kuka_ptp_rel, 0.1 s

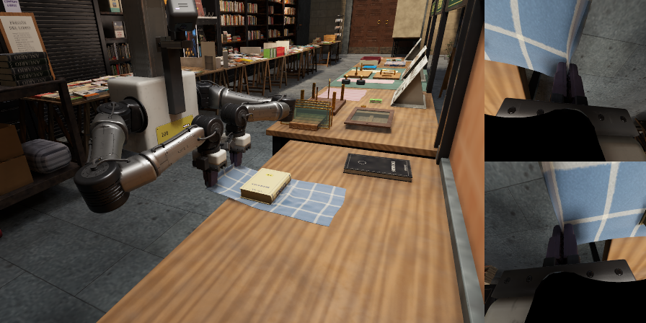R joints 76 46 -72 130 87 -102 -12, 390 -175 29, 0 -1 -100, 100 7 0, 3. L joints 83 17 -81 118 87 -99 14, 378 -10 29, 0 0 -100, -100 -7 0, 3. Torso joints 158. Camera 949 -854 472, -50 77 -40, 85 53 -3

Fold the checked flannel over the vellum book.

R: PTP_REL {A1 -0.08, A2 0.05, A3 0.02, A4 0.85, A5 0.12, A6 -0.03, A7 0.80}
R: GRIP(0.0)
L: PTP_REL {A1 -0.08, A2 0.01, A3 -0.01, A4 0.98, A5 0.08, A6 -0.06, A7 0.98}
L: GRIP(5.5)
